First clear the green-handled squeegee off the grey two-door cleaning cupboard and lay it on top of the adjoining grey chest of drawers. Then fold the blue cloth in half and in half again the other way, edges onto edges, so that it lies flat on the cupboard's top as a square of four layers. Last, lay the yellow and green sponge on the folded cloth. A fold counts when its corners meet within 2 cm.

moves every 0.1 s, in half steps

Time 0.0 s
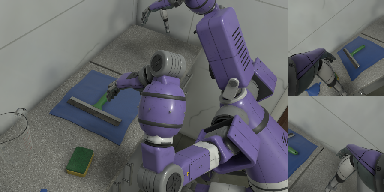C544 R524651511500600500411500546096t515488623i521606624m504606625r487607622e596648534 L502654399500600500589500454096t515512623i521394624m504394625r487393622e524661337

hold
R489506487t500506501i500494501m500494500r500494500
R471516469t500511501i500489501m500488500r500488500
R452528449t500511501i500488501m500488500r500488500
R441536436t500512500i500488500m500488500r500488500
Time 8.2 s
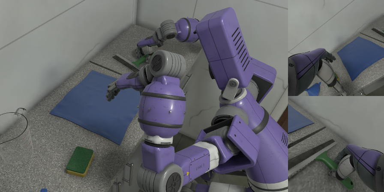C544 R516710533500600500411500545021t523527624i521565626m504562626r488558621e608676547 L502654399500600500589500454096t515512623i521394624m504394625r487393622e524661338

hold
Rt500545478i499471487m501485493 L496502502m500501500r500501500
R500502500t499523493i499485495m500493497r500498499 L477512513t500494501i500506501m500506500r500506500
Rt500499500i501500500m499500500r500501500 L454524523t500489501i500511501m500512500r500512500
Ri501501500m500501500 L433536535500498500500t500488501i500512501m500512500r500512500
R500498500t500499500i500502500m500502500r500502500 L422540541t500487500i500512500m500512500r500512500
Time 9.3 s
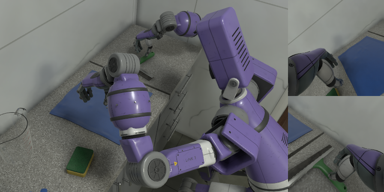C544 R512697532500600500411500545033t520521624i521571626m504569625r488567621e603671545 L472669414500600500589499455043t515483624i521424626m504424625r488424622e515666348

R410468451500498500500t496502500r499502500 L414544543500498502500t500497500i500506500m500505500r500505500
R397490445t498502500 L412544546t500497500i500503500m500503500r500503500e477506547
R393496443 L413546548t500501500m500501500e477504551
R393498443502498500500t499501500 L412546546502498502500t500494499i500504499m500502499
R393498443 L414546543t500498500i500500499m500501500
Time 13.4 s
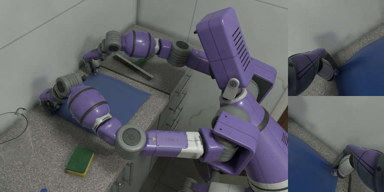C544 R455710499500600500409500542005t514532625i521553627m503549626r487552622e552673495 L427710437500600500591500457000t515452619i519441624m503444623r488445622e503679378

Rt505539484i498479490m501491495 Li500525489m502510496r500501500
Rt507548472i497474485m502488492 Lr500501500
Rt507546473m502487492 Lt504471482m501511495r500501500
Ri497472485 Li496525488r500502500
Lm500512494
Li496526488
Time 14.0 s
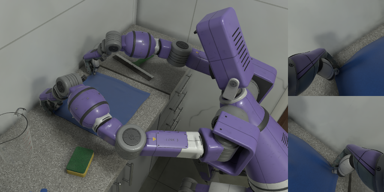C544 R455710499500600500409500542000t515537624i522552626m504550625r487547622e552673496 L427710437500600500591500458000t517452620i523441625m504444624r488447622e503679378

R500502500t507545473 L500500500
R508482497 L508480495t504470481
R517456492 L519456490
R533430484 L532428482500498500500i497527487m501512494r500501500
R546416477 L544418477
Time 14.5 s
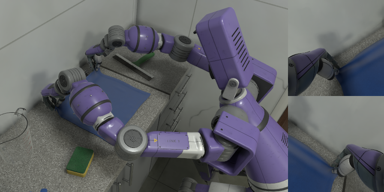C544 R460701497500600500409500542000t515538624i522552626m504550625r487547622e554669500 L431700435500600500591500458000t516452620i522441626m503444624r488448622e504676375

R558420474 L557420470t505470480m502513494
R567430469 L567432465
R579450463 L576450460e521480431
R586466459 L584466457t505469480e526488427
R592484456 L590484454
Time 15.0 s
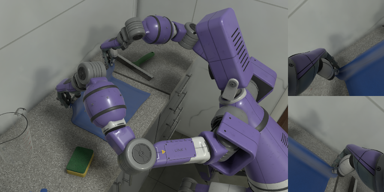C544 R476687489499600500409499542000t515538624i522552626m504550625r487547622e564661513 L448687426499600500591501458000t516452620i522441626m505444624r488448622e508671359

R594496456 L591496452
R594512456 L591514452
R588526458 L588526454
R584542461 L584542457
R577554464e519510524 L576554460
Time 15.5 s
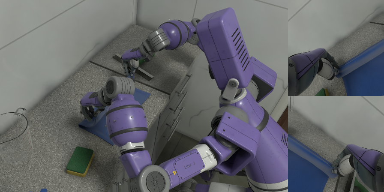C544 R499691478499600500409499542000t515538624i522552626m504550625r487547621e572660523 L470691415499600500591501458000t516452620i522441626m505444625r488448622e517675341

R567562469 L567562465
R556562474 L555562470
R540554484 L538556480
R525540489 L523542487
R513524495 L513524493
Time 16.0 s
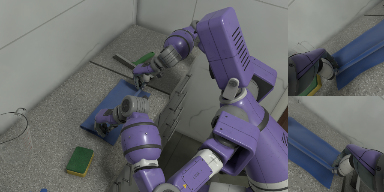C544 R512705472500600500409500542000t515538624i522552626m504550625r487547621e574665527 L484705408500600500591500458000t516452620i522441626m505444625r488448622e527680329

hold
hold
hold
Rt506540477i497475487m501489493r500502500 Lt504473484i498525489m500511495r500499500
Rt503521491i498491495m501501498r500510501 Lt501492495i499511495m500501498r500492500
Rt500496499i499510499m499514500r499516501 Lt499515503i499496499m500491500r500486500
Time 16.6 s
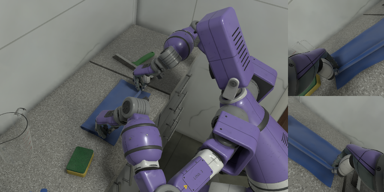C544 R512706472500600500409500542000t515538624i522553626m507551625r487548621e574665527 L484706408500600500591500458000t516452621i521440626m504444625r488448622e527680329

R500500500t500486500i500517500m497517500r500518501 Lt499524504i500490500m500487501r500489499
Rt500483501i500516499m498516500r501510499 Lt499526504i499490500m500488501r500489500
Ri500509499m499508500r501507499 Lt500514501i500493500m500494500
Rt500497500i500502499m500502500 Lt500503500i500499500m500499500
Ri500499500 Lr500499500
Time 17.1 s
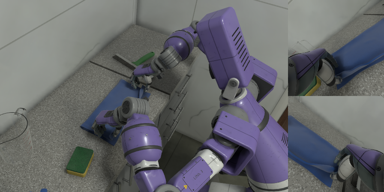C544 R513706472500600500409500542032t515523624i521571625m504570625r488569622e574665527 L484706408500600500591500458032t515477624i521430625m504430625r488430622e527680329

hold
hold
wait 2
R502490500 L502490498500496500500
R506472497 L506474497500486500500
R510446499 L508456497502472498500
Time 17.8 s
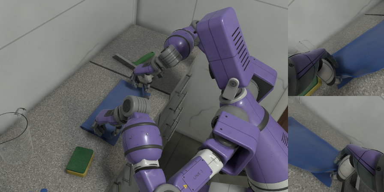C544 R513704472500600500409500542031t515524624i521570625m504570625r488570622e574664527 L484704408500600500592500460031t515476624i521431625m504430625r488430622e527679329

R515426504 L506450497502460496500
R517424528500502500500 L498456498500452496500
R521440560 L490470501500446496500
R521460586500502500500 L485484506502442496500e465476546
R520472596500502500500 L479492508502442496500e467478548
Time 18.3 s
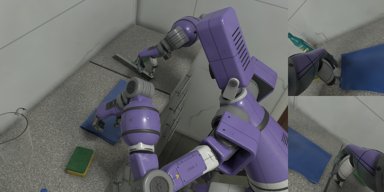C544 R517687482500600500410500543031t515524624i521570625m504570625r488570622e583658532 L483694408503600503600497504031t515476624i521431625m504430625r488430622e519675339

R521476600500504500500 L477496509500442496500
R521480602 L477502509500442496500
R519480601502504500500 L477502509500442496500e488446541
R518482591 L477502507502442496500e498432534
R516484575 L477500507502442496500e500432538
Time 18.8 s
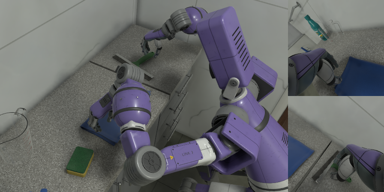C544 R522682507500600500411500545031t515524624i521570625m504570625r488570622e599662541 L478694410505600506585492552031t515476624i521431625m504430625r488430622e514665350

R513488565500502498500 L477502507502442496500e497446545
R509490547 L477500507502446498500e499452542
L481502506502450498500e498462540
R500498504 L483502506500458498500e498470538
L487500505500466498500e497478532
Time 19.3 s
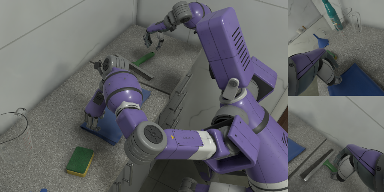C544 R524680517500600500411500546031t515524624i521570625m504570625r488570622e604663543 L472694412505599509553489584031t515476624i521431625m504430625r488430622e513653361

L490500503500478498500e498486522
hold
L498502500500498500500
hold
hold
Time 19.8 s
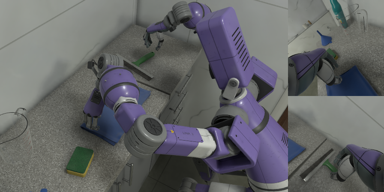C544 R524680517500600500411500546031t515524624i521570625m504570625r488570622e604663543 L471694412505599510544489589031t515476624i521431625m504430625r488430622e513652363

L504526502
L506552501500498500500
L504566502
L504564502
L504552502e496514496
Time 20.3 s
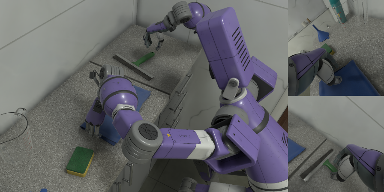C544 R524680517500600500411500546031t515524624i521570625m504570625r488570622e604663543 L472707412505599510543489590031t515476624i521431625m504430625r488430622e511657362

L504536502
L502520500
hold
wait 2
Lt500495500i500504500m500505500r500505500
hold
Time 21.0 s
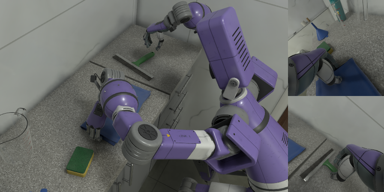C544 R524680517500600500411500546031t515524624i521570625m504570625r488570622e604663543 L472710412504599510543489590029t515475624i521432625m504432625r488431622e511658362

Li500505500m500505500r500505500
Lt500495500i500505500m500505500r500505500
Lt500495500i500505500m500505500r500505500
L500506500t500494500i500505500m500505500r500505500
L500506500500498498500t500493500i500505500m500505500r500505500
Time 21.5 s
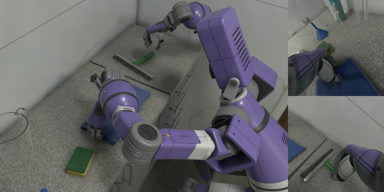C544 R524680517500600500411500546031t515524624i521570625m504570625r488570622e604663543 L472710413504599510543489590017t515472625i521439625m504440625r488440622e511658362

Lt500498499i500505500m500505500r500505500
Li500505500m500505500r500505500
Li500505500m500506500r500505500
Li500506500m500506500r500505500
Li500506499m500506499r500506500
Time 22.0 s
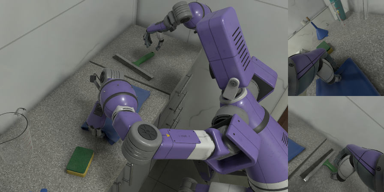C544 R524680517500600500411500546031t515524624i521570625m504570625r488570622e604663543 L472710413505599511542488590009t515472624i521447626m504448626r487448622e511658362

Li500507498m500505499r500505500
Lt502481495i499510496m501506497
Lt504464486i498518491m501510494
Lt506454476i497524486m501513492
Lt506456476i497525486m502513492
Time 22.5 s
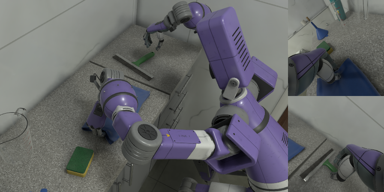C544 R524680517500600500411500546031t515524624i521570625m504570625r488570622e604663543 L472710413505599511542488590001t515468624i521451625m503452625r487453622e511658362

Li497526486m502514492
Lt506457476
Lt506456476i496527485m502515492
Lt506455475
L502492504500504500500t506454475
L505468513500506500500
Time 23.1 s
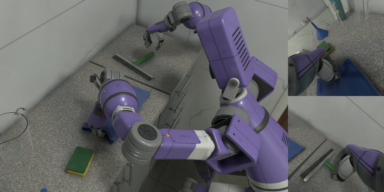C544 R524680517500600500411500546031t515524624i521570625m504570625r488570622e604663543 L472710413505599510543489590000t515467624i521452625m504452626r487453622e511658362

L511442525500510500500
L518422538500512500500
L523416550500514500500t506454474
L529422559498512500500e512450551
L534436571498510500500e515448561
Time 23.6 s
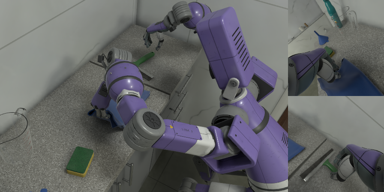C544 R524680517500600500411500546031t515524624i521570625m504570625r488570622e604663543 L477692423506599510551489585000t515467624i521452625m504452626r487453622e512649370

L539452582500508500500e516452571
L542474588e512466575
L542488594e511476581
L542502592500498500500e509488584
L542514592500494500500e509498586
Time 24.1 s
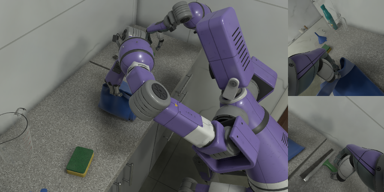C544 R524680517500600500411500546031t515524624i521570625m504570625r488570622e604663543 L488686445506599509554489584000t516466624i522452625m504452626r487453622e516641390

L542530588502492500500e507508586
L541544584502488500500e507518582
L536554573502486500500e506522574
L529558561500488500500
L521554546500492500500
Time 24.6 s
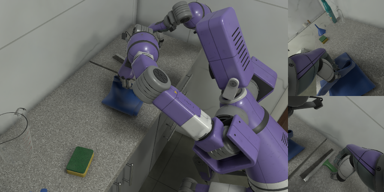C544 R524680517500600500411500546031t515524624i521570625m504570625r488570622e604663543 L497697465505599510545489588000t515466624i522452625m504452626r487453622e517645410

L516546533500494500500
L508530519
L503514508502498500500
L500502502
hold
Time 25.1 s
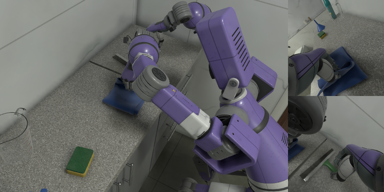C544 R524680517500600500411500546031t515524624i521570625m504570625r488570622e604663543 L499703470505599510542489590000t515466624i522452625m504452626r487453622e517649415

hold
hold
L497486488500502500500
L491470477500504500500
L486454461500506500500
L481446450500508500500
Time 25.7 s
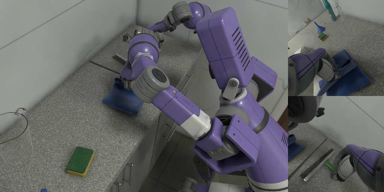C544 R524680517500600500411500546031t515524624i521570625m504570625r488570622e604663543 L498699467505599511544488589000t515466624i522452625m504452626r487453622e517646410

L473442435500512500500
L473450433500514498500e499472432
L494488479498506498500e502490480
L518528536498498500500e504510538
L531556567498492500500e503524566
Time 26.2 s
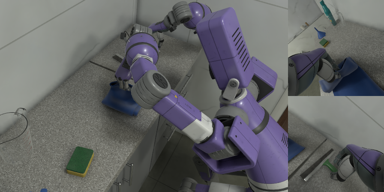C544 R524680517500600500411500546031t515524624i521570625m504570625r488570622e604663543 L495692459506599510550489586000t516466624i522451625m504452626r487453622e517643403

R500500502 L526558558500490500500
L520552540500492500500
L513542527500494500500
L506522515
hold
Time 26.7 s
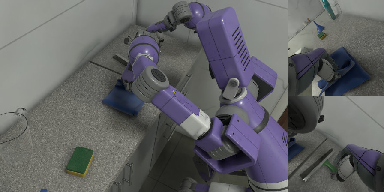C544 R524680517500600500411500546031t515524624i521570625m504570625r488570622e604663543 L500703468505599509545489589000t515466624i522451625m504452626r487453622e517648413

L500500500
hold
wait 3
Lt506455476i496526485m502514491
Lt503471488i498510495m501500498r498488503
Lt500508501i500478503m500471502r497465503
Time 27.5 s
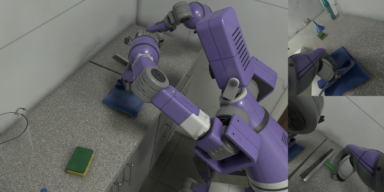C544 R524680517500600500411500546031t515524624i521570625m504570625r488570622e604663543 L500703468505599510545489589002t515465624i521448626m504448626r486445624e517648413

Lt500536501i500460502m500456501r499456500
Lt500544500i500456499m500462499r502466497
Lt500531498i500471496r503483497
Lt500511498i500489497m500491498r502492498
Lt500502500
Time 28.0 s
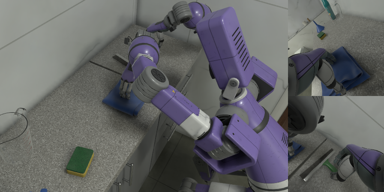C544 R524680517500600500411500546031t515524624i521570625m504570625r488570622e604663543 L500703468505599510545489589087t515505624i521402625m504404626r488403622e517648413

hold
Lt500499500
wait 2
L500496500
L502478504500502500500
L503454506500506500500
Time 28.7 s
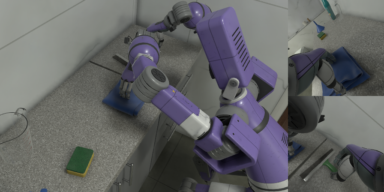C544 R524680517500600500411500546031t515524624i521570625m504570625r488570622e604663543 L500703468505599510545489589088t515504624i521402625m504402625r488401622e517648413

R500500500 L500426500500514502500
L494414483500522502500e519454474
L475436440498534504500e502456425
L459470400498546504500e483474377
L449496379498550504500
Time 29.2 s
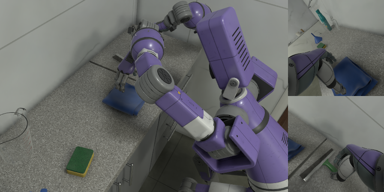C544 R525680517500600500411500546031t515524624i521570625m504570625r488570622e604663543 L497687461505600508562491578088t515505624i521402625m504402625r488401622e518639399

L449500377498552504500
L451498379496552504500e484538347
L451498379496552504500e492554352
L449500379496552502500e497578360
L449500379498552502500e506596367
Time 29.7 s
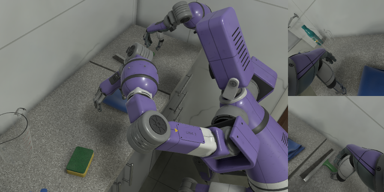C544 R524680517500600500411500546031t515524624i521570625m504570625r488570622e604663543 L484686430504600504591495542088t515505624i521402625m504402625r488401622e515650361

L449500377498550504500e519602377
L448498375497550506500e534594388
L451500377496550504500e548578400
L451506381496548504500e553562416
L454516388498540504500
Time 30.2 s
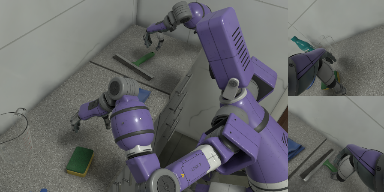C544 R524680517500600500411500546031t515524624i521570625m504570625r488570622e604663543 L470686395502600501600499494088t515505624i521402625m504402625r488401622e524672333

L462526406498530502500
L472534431498518502500
L479534450498510502500
L489524471
hold
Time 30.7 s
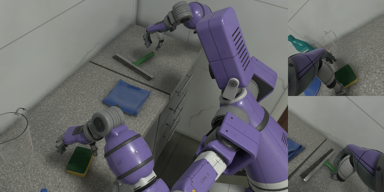C544 R524680517500600500411500546031t515524624i521570625m504570625r488570622e604663543 L463694378500600500598500478088t515505624i521402625m504402625r488401622e533678324

L500502500
hold
L500504500
L500522502
L500546502
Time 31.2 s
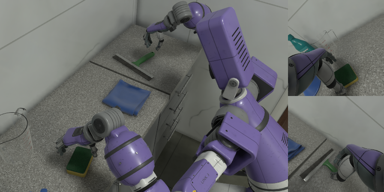C544 R524680517500600500411500546031t515524624i521570625m504570625r488570622e604663543 L463695378500600500598500478088t515505624i521402625m504402625r488401622e534679323

L500560500500498500500
L500560498
L500548500500498500500
L500538500500498500500
L500522500
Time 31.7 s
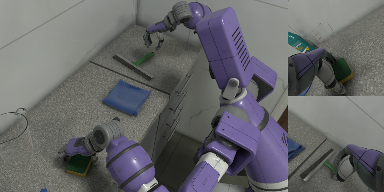C544 R524680517500600500411500546031t515524624i521570625m504570625r488570622e604663543 L463708378500600500598500480088t515505624i521402625m504402625r488401622e537681321

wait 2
L500500500
Lt500496500i500504500m500502500r500503500
Lt500491500i500510500m500508500r500508500
Lt500488500i500513500m500512500r500512500
Lt500488500i500513500m500512500r500512500
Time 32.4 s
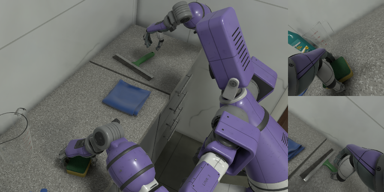C544 R524680517500600500411500546031t515524624i521570625m504570625r488570622e604663543 L463710378500600500598500480075t515498624i521409625m504407625r488407622e537681321

Lt500490500i500506500m500511500r500511500
Lt500496500i500505500m500505500r500505500
Lt500496500m500504500r500504500
Lt499496500
hold
Lt500499500i500501500m500501500r500503500
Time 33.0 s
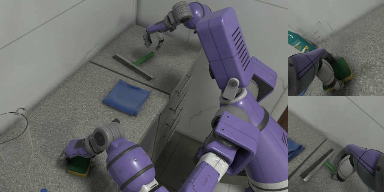C544 R524680517500600500411500546031t515524624i521570625m504570625r488570622e604663543 L463710378500600500598500480057t515491624i521419625m504419626r488419622e537681321

Lt500494500i500503500m500502499r500506500
Lt500490499i500506500m500503499
Lt500487499i500507500m500504499
Lt500487499i500507500m500504500r500504500
Li500506499m500505499r500505500
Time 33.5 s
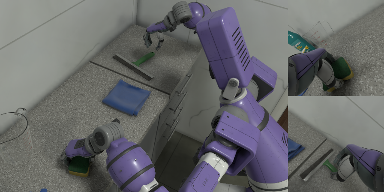C544 R524680517500600500411500546031t515524624i521570625m504570625r488570622e604663543 L463710378500600500598500480047t516485624i521424625m504422625r488423622e537681321

Lt499492500m500504500r500506500
Lt499495500i500503500r500506499
Lt499496500
L500494500t499496500i500502500
L500470500t499496500i500502500r500504500
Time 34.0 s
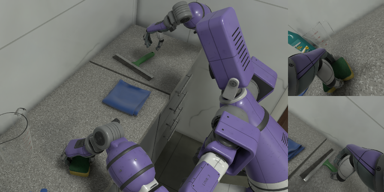C544 R524680517500600500411500546031t515524624i521570625m504570625r488570622e604663543 L463709378500600500598500480048t516487625i521424625m503424625r487427622e537681321

L503442506t499496500
L511424527i500501500
L521422550t499496500
L533444579t499496499e458476539
L541472596e460474542
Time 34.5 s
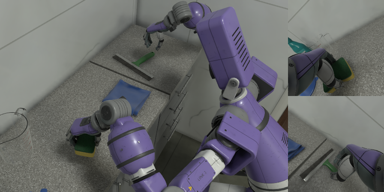C544 R524680517500600500411500546031t515524624i521570625m504570625r488570622e604663543 L468693390500600500598500480050t516489625i521424626m503424625r487427622e530677327

L545492604
L546498606
L546500608
L546500608
L543500604e456470575
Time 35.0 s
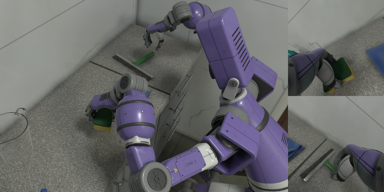C544 R524680517500600500411500546031t515524624i521570625m504570625r488570622e604663543 L479692417500600500598500480050t516489624i521424626m503424625r487427622e518672341

L544500606e458468581
L546498606e461470589
L546500608e464474596
L543498604e472472600
L545500604
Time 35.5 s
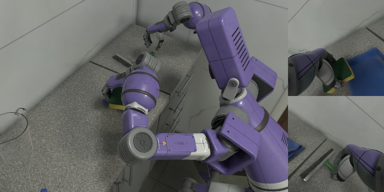C544 R524680517500600500411500546031t515524624i521570625m504570625r488570622e604663543 L490692444500600499598500480050t516489624i521424626m503424625r487427622e508664364

L545508602
L540520594
L528538569
L517552542
L510554519e494516515
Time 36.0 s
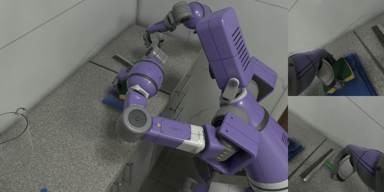C544 R524680517500600500411500546031t515524624i521570625m504570625r488570622e604663543 L498699462500600499598500480050t516489624i521424626m503424625r487427622e505665385

L503540506
L500520500
L500508500
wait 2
Lt500496500i500499500m501499500r500501500
Lt499504501i500491501m500491501r500490501
